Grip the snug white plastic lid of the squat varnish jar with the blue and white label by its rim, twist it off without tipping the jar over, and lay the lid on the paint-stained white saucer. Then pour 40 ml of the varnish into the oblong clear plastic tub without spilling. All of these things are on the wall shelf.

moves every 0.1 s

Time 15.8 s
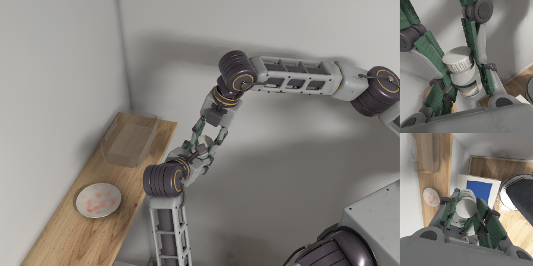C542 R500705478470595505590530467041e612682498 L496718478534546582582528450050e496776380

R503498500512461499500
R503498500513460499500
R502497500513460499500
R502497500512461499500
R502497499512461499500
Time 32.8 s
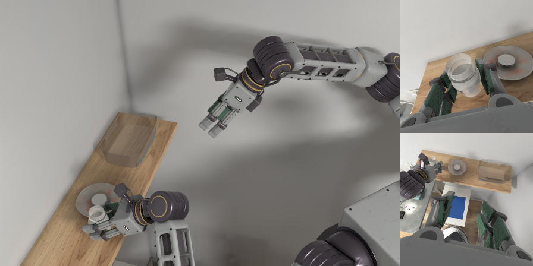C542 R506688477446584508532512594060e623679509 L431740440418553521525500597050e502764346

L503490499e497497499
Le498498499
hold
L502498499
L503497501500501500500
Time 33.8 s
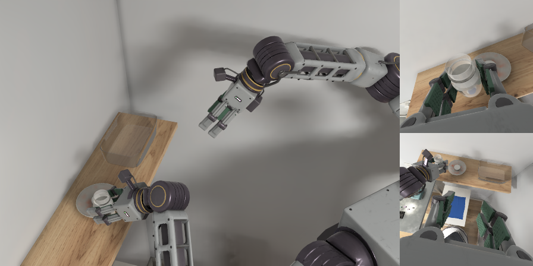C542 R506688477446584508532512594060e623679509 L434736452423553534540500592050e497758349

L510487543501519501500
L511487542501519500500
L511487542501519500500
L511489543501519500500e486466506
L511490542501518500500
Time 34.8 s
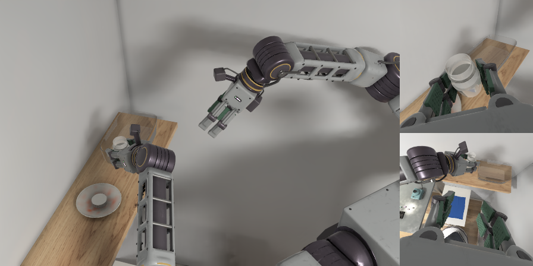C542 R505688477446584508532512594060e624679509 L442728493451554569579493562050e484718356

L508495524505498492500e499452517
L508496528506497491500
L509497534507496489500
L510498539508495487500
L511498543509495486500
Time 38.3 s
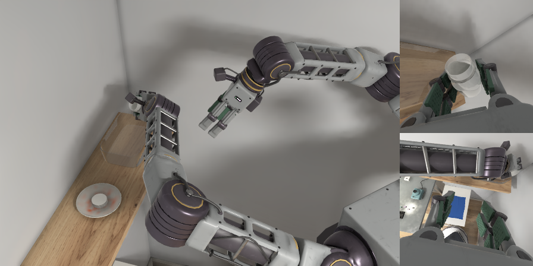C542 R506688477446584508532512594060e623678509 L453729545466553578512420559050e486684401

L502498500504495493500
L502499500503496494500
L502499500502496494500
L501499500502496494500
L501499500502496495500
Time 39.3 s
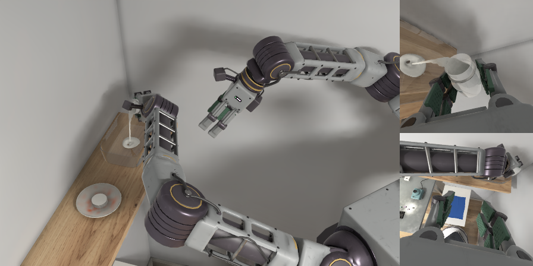C542 R506688477446584508532512594060e623678509 L452729546467553578486415551050e486685402

L502499500502497496500
L501498500501498497500
L501498499501498497500
L502498499501498497500
L502498499501498498500
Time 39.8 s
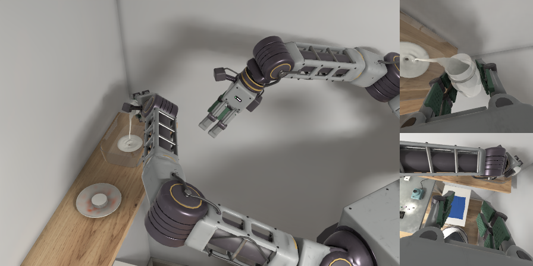C542 R506688477446584508532512594060e623678509 L451730546467553578478415548050e486685402

L502498500501498498500
L502498500501499498500
L502497499501499498500
L501497499501499499500
hold
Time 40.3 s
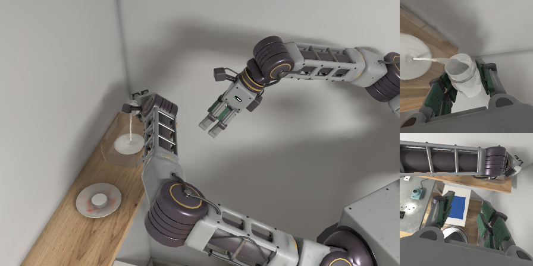C542 R506688477446584508532512594060e623678509 L451729547467553578474415546050e486685402

hold
L503498499
hold
hold
hold
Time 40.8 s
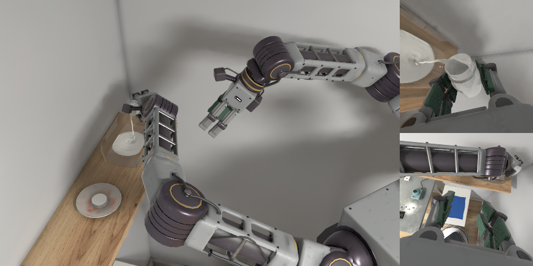C542 R506688477446584508532512594060e623678509 L451729547466553578474415546050e486685402

hold
hold
hold
hold
hold
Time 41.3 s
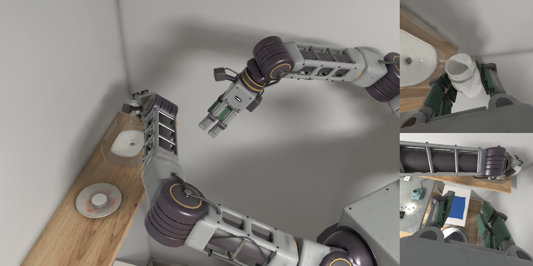C542 R506688477446584508532512594060e623678509 L451729547466553578474415546050e486685402

hold
L503498499498504505500
L504498498495507511500
L505497497494509513500
L505496498494509513500
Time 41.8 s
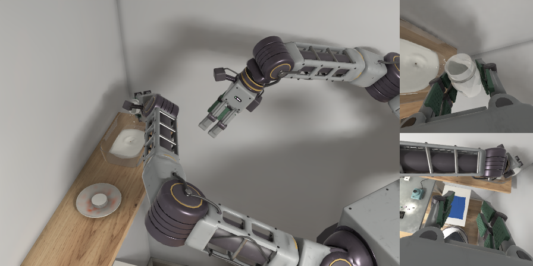C542 R506688477446584508532512594060e623678509 L452729546467553578489416553050e486684402

L504495498494509513500
L503496497494509513500
L503497497495509513500e499502501
L503497497495509513500
L503497497494509514500
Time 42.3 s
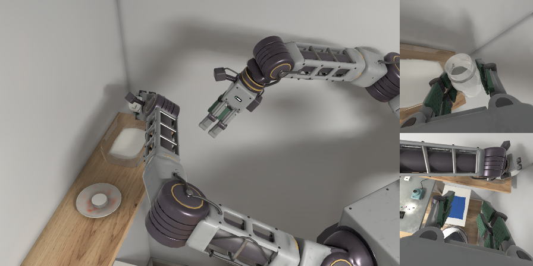C542 R506688477446584508532512594060e623678509 L453728545467553578519423560050e486684401

L503497497494509514500
L503498496494509513500
L502498496495508512500
L501498498497505508500
hold
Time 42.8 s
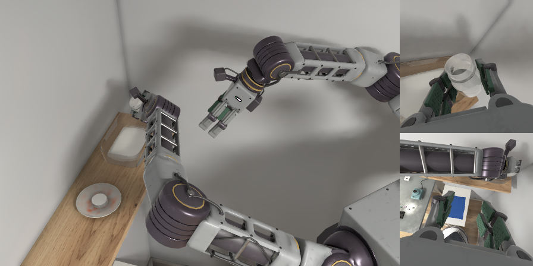C542 R506688477446584508532512594060e623678509 L453728544466553578544435562050e487682400

hold
L502498499
hold
hold
hold
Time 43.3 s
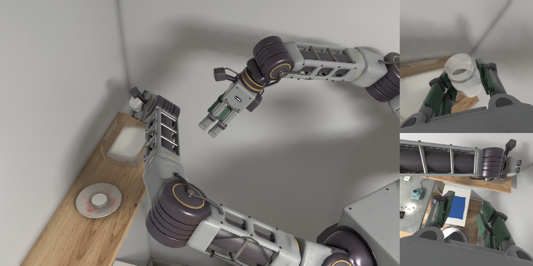C542 R506688477446584508532512594060e623678509 L453728544466553578544436563050e487682400

L503497498
hold
hold
hold
L501498490498502503500
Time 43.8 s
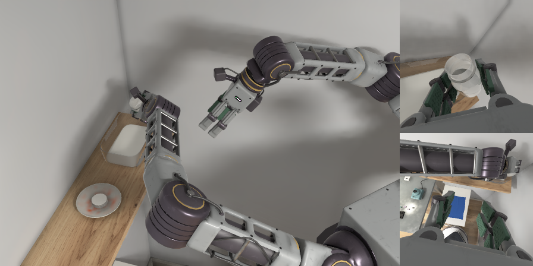C542 R506688477446584508532512594060e623678509 L453728544466553578544436563050e487682399

L498498479496504507500
L495498467495506511500
L494497459494508513500e494514464
L493498454493509514500e494519460
L493498453492509515500e496522459
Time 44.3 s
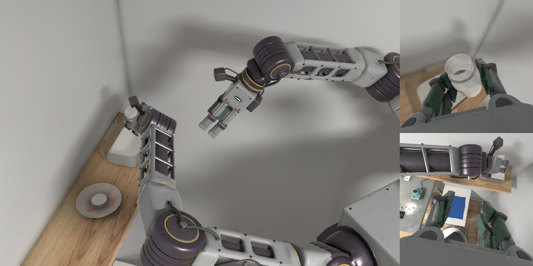C542 R506688477446584508532512594060e623678509 L449728526465553577563452561050e485688381

L492498454492509515500
L493498455492509515500
L494499460492508514500
L495500464493507512500
L495500466494506511500
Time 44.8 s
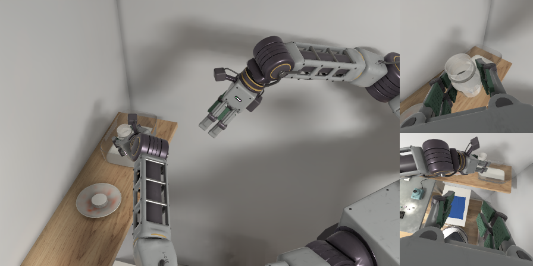C542 R506688477445583508532512594060e624678509 L445728503463553576581479554050e484707361

L495500468494506511500
L496501469494506510500
L495502467495503509500e507547488
L493503461497495507500e512543485
L491505453497487504500e515544486
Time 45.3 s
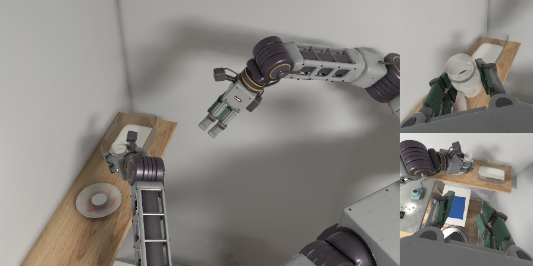C542 R505688477446584508532512594060e624679509 L441730486457553574586498551050e488736352

L491504451499483502500e516540490
L491506453499481500500
R502499500 L491509453499480500500
L491509453499479500500
L491510453499479500500
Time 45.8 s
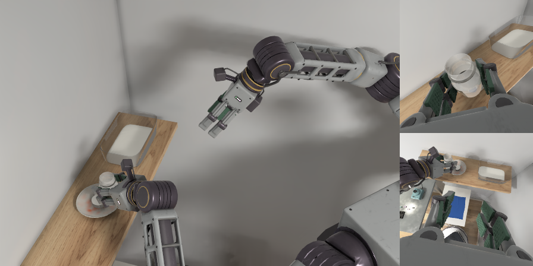C542 R506688477446584508532512594060e623679509 L435734460435552555564500576050e497756346

L491510454500480500500e516514489
L492511457500480500500e514507488
L492515465499483500500e512506490
L492522479499490500500e511508493
L493526492e510509495
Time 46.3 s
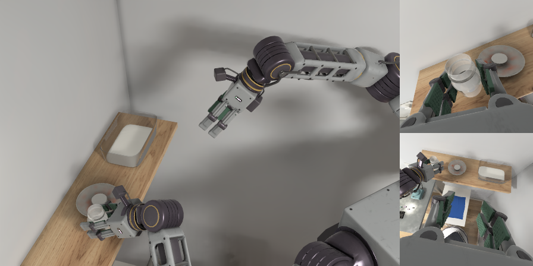C542 R506688477446583508532512594060e624679509 L430743441422553533539500592050e506763340

L496522498e508507496
L499514499e505503497
L501505499
L502501499500500500524
hold
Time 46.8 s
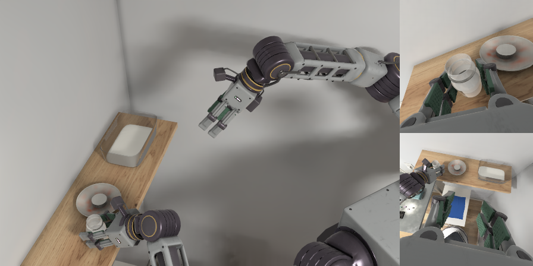C542 R506688477446584508532512594060e623679509 L428750441422553533539500592051e509765339

hold
hold
hold
hold
hold
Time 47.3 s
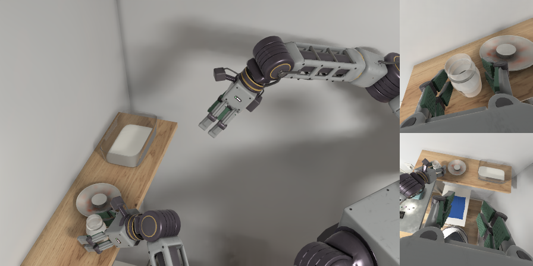C542 R505688477446584508532512594060e623679509 L428751441422553533539500592074e509765339

hold
L509493496
L517487493
L525481490
L530475487500500499500
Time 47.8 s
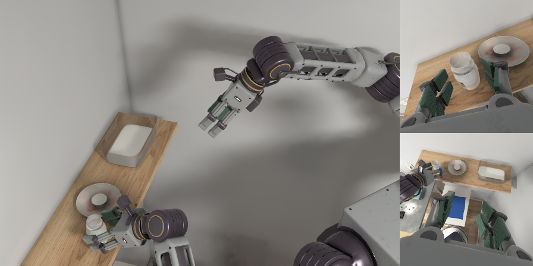C542 R505688477446584508532512594060e623679509 L434746438422553533539500592075e511767338

L531469485498504496500
L529466485497508493500
L525465486496509492500
L521467488495509491500
L516474491496507493500
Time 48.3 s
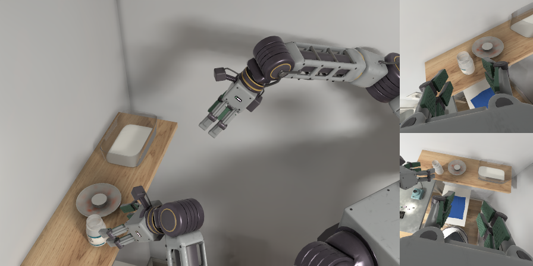C542 R506688477446584508532512594060e623679509 L448730431433563539550500586074e507765341

L511482494498505496500
L506489496499502498500
hold
hold
hold
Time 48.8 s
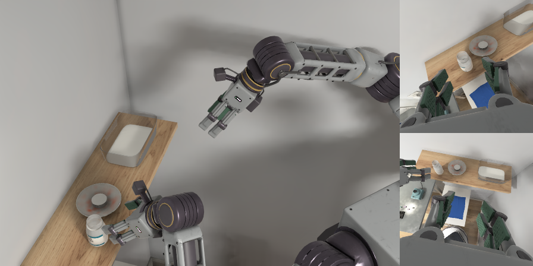C542 R506688477446584508532512594060e623679509 L451726429437567540554500584074e504763342

hold
hold
L502499500
hold
L502498500
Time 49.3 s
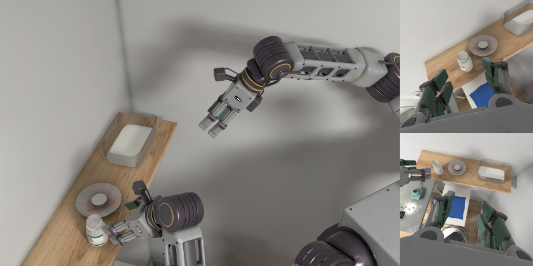C542 R506688477446584508532512594060e623679509 L451726429437567540554500584074e504763342

hold
hold
hold
hold
hold
